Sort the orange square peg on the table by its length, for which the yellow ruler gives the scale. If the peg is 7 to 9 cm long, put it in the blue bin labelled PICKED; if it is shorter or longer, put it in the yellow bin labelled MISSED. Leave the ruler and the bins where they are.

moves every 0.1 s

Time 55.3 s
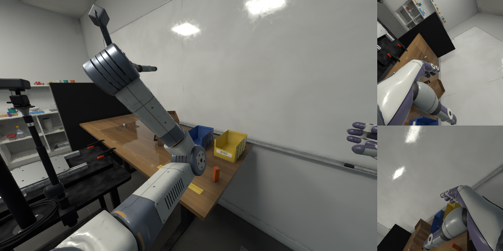C519 R583521302434494575575492565096t515488623i521606624m504606625r487607622l472604602e613604224 L458488368536492593592483463096t515512623i521394624m504394625r487393622l472396602e502559339

hold
B501500495
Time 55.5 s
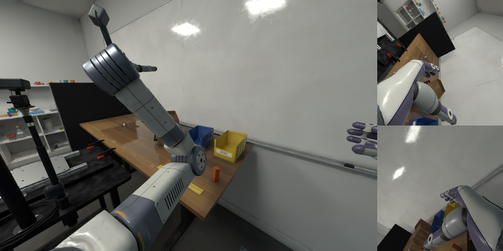C519 R583521302434494575575492565096t515488623i521606624m504606625r487607622l472604602e613604224 L458488368536492593591483463096t515512623i521394624m504394625r487393622l472396602e502559339

B504500482
B507500465
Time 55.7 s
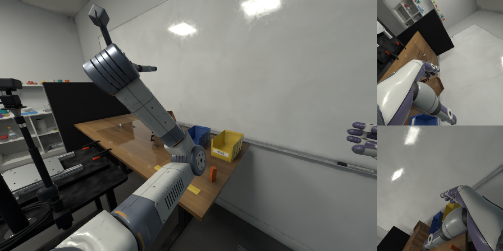C519 R583521302434494575575492565096t515488623i521606624m504606625r487607622l472604602e614604225 L458488368536492593591483463096t515512623i521394624m504394625r487393622l472396602e501559338

B510500450
B512501440
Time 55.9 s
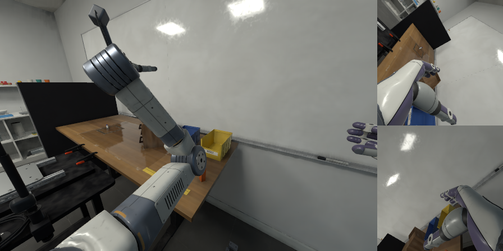C519 R583521302434494575576492565096t515488623i521606624m504606625r487607622l472604602e613604226 L459488368536492593591483463096t515512623i521394624m504394625r487393622l472396602e499559338

B513502435
B512502435
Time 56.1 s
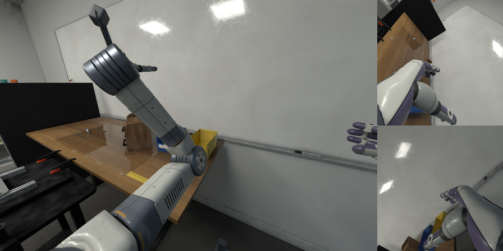C519 R583521302434494575576492565096t515488623i521606624m504606625r487607622l472604602e613604226 L459488368536492593592483463096t515512623i521394624m504394625r487393622l472396602e498559338

B511502440
B509502451
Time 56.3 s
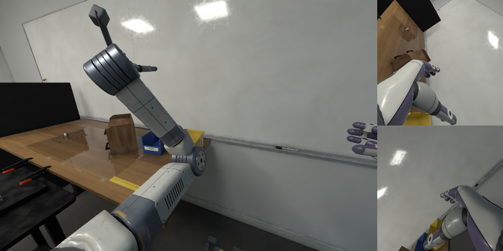C519 R583521302434494575575492565096t515488623i521606624m504606625r487607622l472604602e613604226 L459488368536492593592483463096t515512623i521394624m504394625r487393622l472396602e499559338

B507502466
B503501483
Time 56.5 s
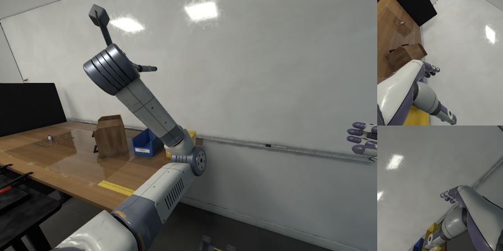C519 R583522302434494575575492565096t515488623i521606624m504606625r487607622l472604602e613604225 L459488368536492593592484463096t515512623i521394624m504394625r487393622l472396602e500559338

hold
hold
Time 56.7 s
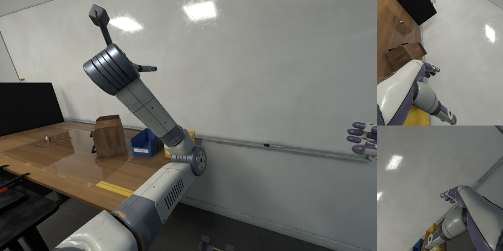C519 R583521302434494575575492565096t515488623i521606624m504606625r487607622l472604602e614604224 L458488368536492593592483463096t515512623i521394624m504394625r487393622l472396602e502559338

hold
hold
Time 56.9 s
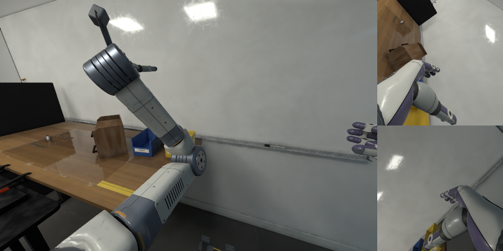C518 R583521302434494575575492565096t515488623i521606624m504606625r487607622l472604602e614604224 L459488368536492593591483463096t515512623i521394624m504394625r487393622l472396602e502559339

hold
hold
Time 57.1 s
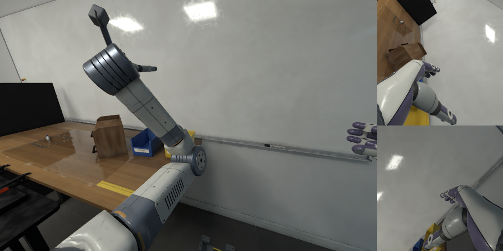C519 R583521302434494575575492565096t515488623i521606624m504606625r487607622l472604602e613604224 L458488368536492593592483463096t515512623i521394624m504394625r487393622l472396602e502558338

hold
hold
hold
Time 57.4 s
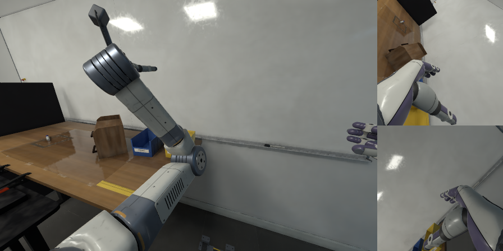C519 R583521302434494575575492565096t515488623i521606624m504606625r487607622l472604602e614604224 L458488368536492593591483463096t515512623i521394624m504394625r487393622l472396602e502558339

L501509500499501501500
L502519500497502503500
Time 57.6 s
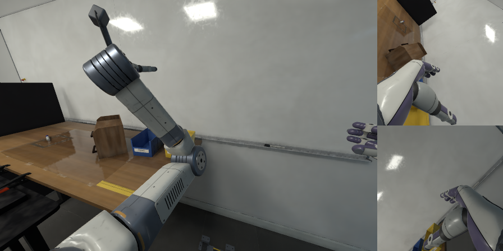C519 R583521302434494575575492565096t515488623i521606624m504606625r487607622l472604602e613604224 L459489368536493593591484463096t515512623i521394624m504394625r487393622l472396602e502559339

L503531501494504506500
L504540502492506508500
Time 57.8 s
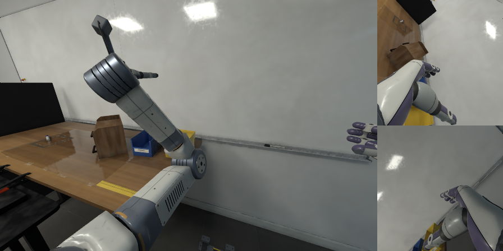C519 R583521302434494575575492565096t515488623i521606624m504606625r487607622l472604602e613604224 L459495368539497592591486461096t515512623i521394624m504394625r487393622l472396602e502563338

L505547502490508510500e494527500
L506549502488509511500e493527500
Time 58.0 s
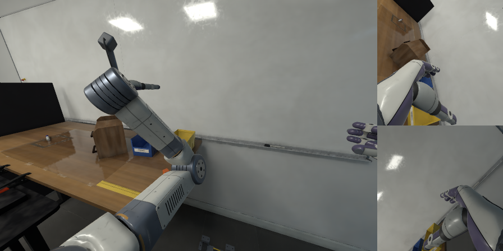C519 R583521302434494575575492565096t515488623i521606624m504606625r487607622l472604602e613604224 L461505368544506590590489457096t515512623i521394624m504394625r487393622l472396602e501569338

L505548501487510512500e504519495
L505546501487510513500e518511488
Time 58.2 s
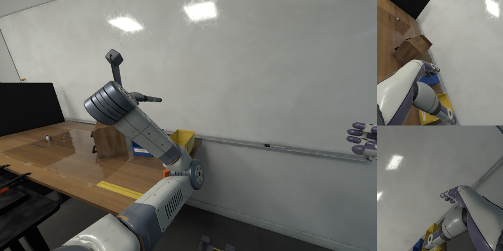C519 R583522302434494575575492565096t515488623i521606624m504606625r487607622l472604602e614604224 L462515368548517586588492452096t515512623i521394624m504394625r487393622l472396602e501573337

L506544501487510513500e525505484
L507544502487509513500e525504482
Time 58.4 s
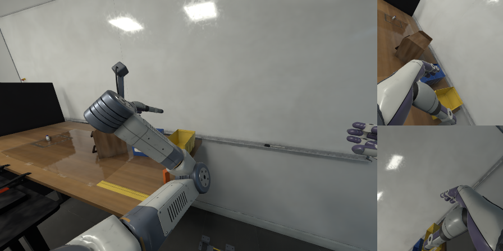C519 R583521302434494575575492565096t515488623i521606624m504606625r487607622l472604602e613604224 L463525369552529580584496447096t515512623i521394624m504394625r487393622l472396602e506575334

L506544502487509513500e521506484
L505544503487509512500e516508486
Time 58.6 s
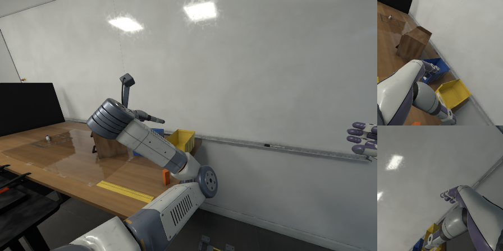C519 R583521302434494575575492565096t515488623i521606624m504606625r487607622l472604602e613604224 L464534369554540574581498441096t515512623i521394624m504394625r487393622l472396602e511576331

L505546503487509512500e512513487
L506548503487510513500e509519487
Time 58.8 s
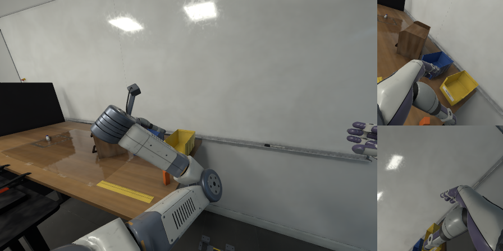C519 R583521302434494575575492565096t515488623i521606624m504606625r487607622l472604602e613604224 L465541369555548568578499438096t515512623i521394624m504394625r487393622l472396602e514578328

L507551502487510513500e505527487
L507552502488509512500e500535486
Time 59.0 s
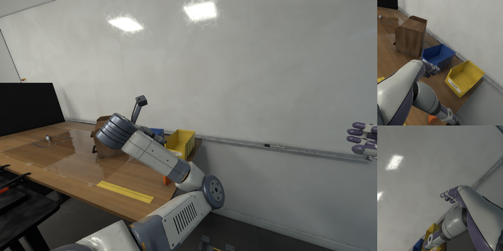C519 R583521302434494575575492565096t515488623i521606624m504606625r487607622l472604602e613604224 L467554369554561557572500431096t515512623i521394624m504394625r487393622l472396602e515583326

L507547502490507509500e497538486
L505538502493505507500e494535487
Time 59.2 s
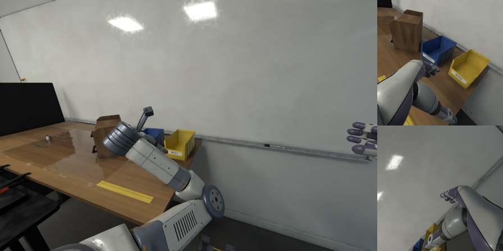C519 R583521302434494575575492565096t515488623i521606624m504606625r487607622l472604602e613604224 L468564369553569550569500427096t515512623i521394624m504394625r487393622l472396602e514591323

L503522501e496522491
hold
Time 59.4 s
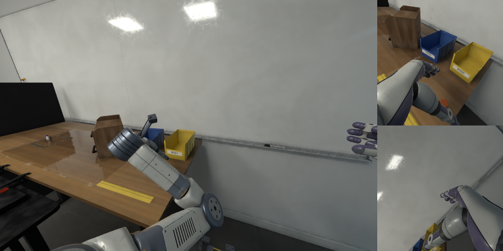C519 R583521302434494575575492565096t515488623i521606624m504606625r487607622l472604602e613604224 L469570369551572547567500426096t515512623i521394624m504394625r487393622l472396602e513596320

L500500500499500500500
hold
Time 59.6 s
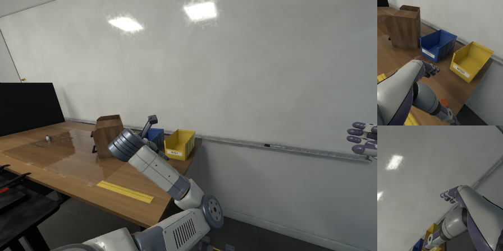C519 R583521302434494575575492565096t515488623i521606624m504606625r487607622l472604602e613604224 L469570369551572546567500426096t515512623i521394624m504394625r487393622l472396602e513596321

hold
L502510502t500489501i500511501m500512500r500512500l500509505e496514494
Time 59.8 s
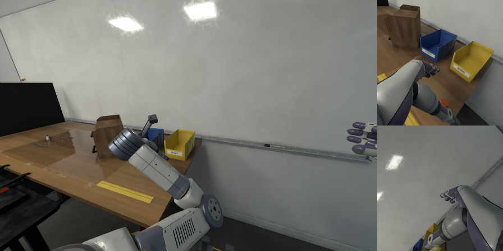C519 R583521302434494575575492565096t515488623i521606624m504606625r487607622l472604602e613604224 L469570369551572546567500426096t515512623i521394624m504394625r487393622l472396602e513596321

L503522504501501500500e491529487
L504535506500503500500t500487501i500513501m500512500r500512500l501509504e483546479
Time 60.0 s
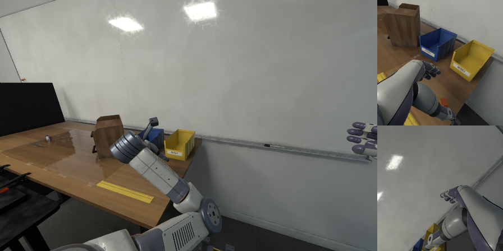C519 R583521302434494575575492565096t515488623i521606624m504606625r487607622l472604602e613604224 L469574370551572546567500425085t515504624i521404626m504403625r488403622l472402606e511602319

L505542508500504500500t500488500i500511500m500512500r500512500l501509503e475554472
L505546509500503500500t500494501i500503500m500502500r500506500l500505502e470558464
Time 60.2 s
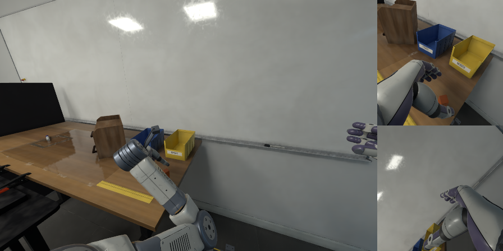C519 R583521302434494575575492565096t515488623i521606624m504606625r487607622l472604602e613604224 L470580371552573545565500424077t515499624i521408626m504407625r488406622l472406607e507612313

L506547508t501480500i500509500m500505500r500506500l500505502e468555459
L506540507t500498500i500501500m500501500l500503501e472543462
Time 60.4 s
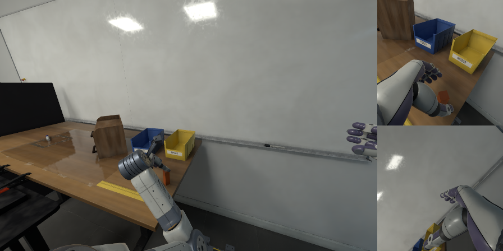C519 R583522302434494575575492565096t515488623i521606624m504606625r487607622l472604602e613604224 L471589373553573544564500423068t515494625i521412626m504411625r488412622l472409609e500624305

L505532505t501483498i500509500m500507499e478530468
L503522504t499506499i500499500m500503500e484520477
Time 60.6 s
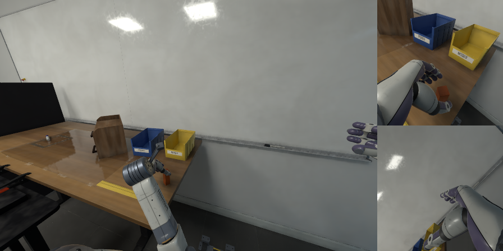C519 R583521302434494575575492565096t515488623i521606624m504606625r487607622l472604602e613604224 L473598375553573544563500423056t516486625i521416626m504413625r488414622l473412610e496630299

L501515502e488513484
L500508501
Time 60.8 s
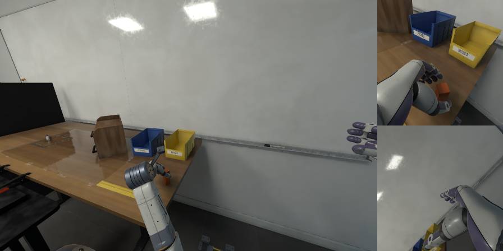C519 R583521302434494575575492565096t515488623i521606624m504606625r487607622l472604602e613604224 L473601375553572544564500423056t515487624i521416626m504415625r488414622l473412609e493633295

hold
hold
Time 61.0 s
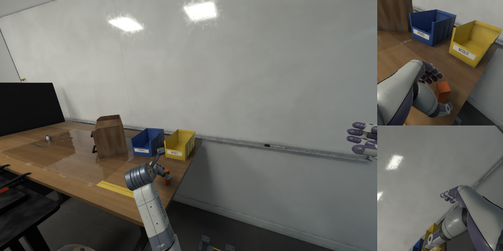C519 R583521302434494575575492565096t515488623i521606624m504606625r487607622l472604602e613604224 L473602375553572544564500423061t515491624i521415626m504415625r488414622l473412609e492633294

hold
Lt500488500i500510500m500512500r500512500l500511500
hold
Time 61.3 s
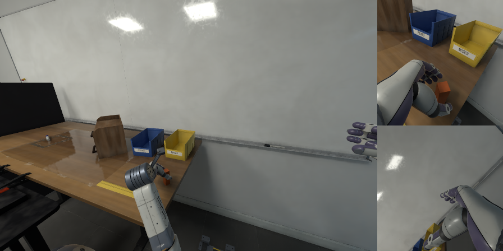C519 R583521302434494575575492565096t515488623i521606624m504606625r487607622l472604602e613604224 L473602375553572544564500423057t515489624i521416626m504417625r488417622l473415610e493633294

Lt500488500i500510500m500512500r500512500l500509499
Lt500490500i500513500m500512500r500512500l500509499
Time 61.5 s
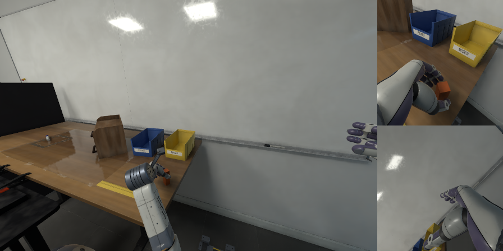C519 R583521302434494575575492565096t515488623i521606624m504606625r487607622l472604602e613604224 L473602375553572544564500423041t515481624i521423626m504426625r488425622l473423610e493633294

Lt500491500i500513500m500511500r500511500l500511500
Lt500491500i500508499m500506500r500506500l500505500
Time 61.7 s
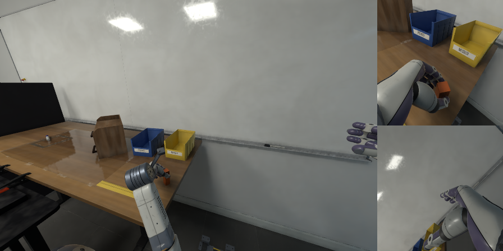C519 R583521302434494575575492565096t515488623i521606624m504606625r487607622l472604602e613604224 L473602375553572544564500423026t515474624i521433626m504434626r488433622l472430609e493633294

Lt500497500i500505499m500503500r500504500l500505500
Lt501498499i500504499m500502499r500507500l500508500
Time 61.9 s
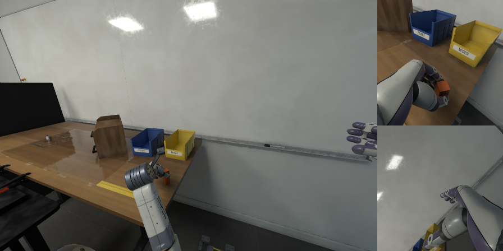C519 R583521302434494575575492565096t515488623i521606624m504606625r487607622l472604602e613604224 L473602375553572544564500423022t515473625i521435626m504435626r488436622l472432609e493633294

Lt501491497i500508498m500504498
Lt502482494i499510497m500506497
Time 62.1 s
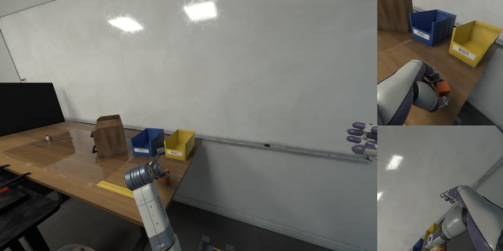C519 R583521302434494575575492565096t515488623i521606624m504606625r487607622l472604602e613604224 L473602375553572544564500423022t515473624i521437625m504436625r488441622l472439609e493633294

L500494500t502481494i499510497m500505498e494500506
L500483500t501481494i499511497m500506498r500504499l500501500e485499517
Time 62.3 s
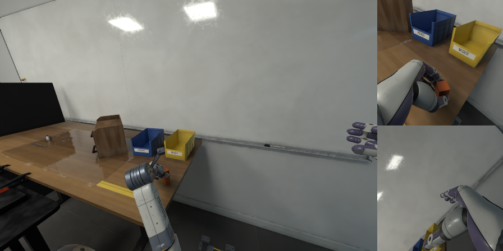C519 R583521302434494575575492565096t515488623i521606624m504606625r487607622l472604602e613604224 L473602375553572544564500423020t515472624i521437625m504437625r487441622l472440609e492633295

L500468501e483491533
L500454501e488478548
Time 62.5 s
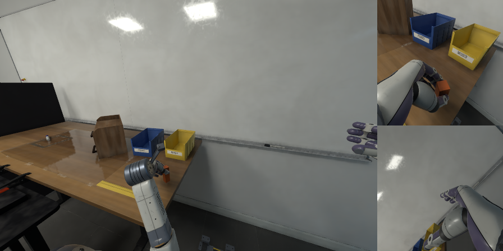C519 R583521302434494575575492565096t515488623i521606624m504606625r487607622l472604602e613604224 L473596375553572544564500423020t515471624i520436626m504437625r487442622l472441609e488632301

L500457500i500512496r501503499e495474544
L500475499
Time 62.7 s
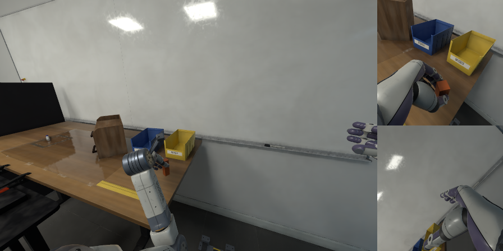C519 R583521302434494575575492565096t515488623i521606624m504606625r487607622l472604602e614604224 L473586375553572544564500423020t515471624i520436626m504437625r487442622l472441609e487627310

L501493500500501500500
L500500500
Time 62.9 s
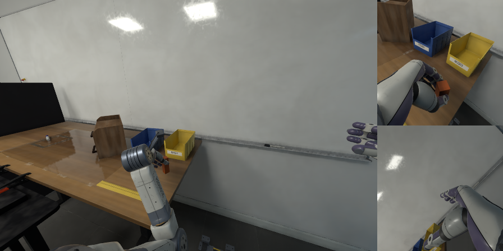C519 R583521302434494575575492565096t515488623i521606624m504606625r487607622l472604602e613604224 L473585375553572544564500423020t515472624i521437625m504437625r488442622l472441609e487625312

hold
hold
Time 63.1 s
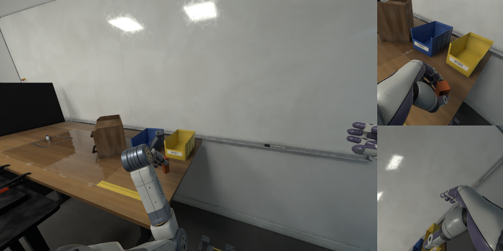C519 R583521302434494575575492565096t515488623i521606624m504606625r487607622l472604602e613604224 L473585375553572544563500423020t515472624i521437625m504437625r488442622l472441609e487625312

R500496500e500496500 L500496500e500496500
R500490500e500490500 L500490500e500490500
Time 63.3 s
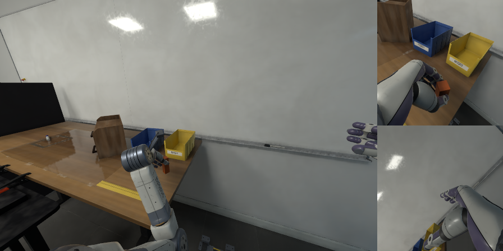C519 R583521302434494575575492565096t515488623i521606624m504606625r487607622l472604602e613604224 L473585375553572544563500423020t515472624i521437625m504437625r488442622l472441609e487625312

R500483500e500483500 L500482500e500483500
R500477500e500477501 L500477500e500478502
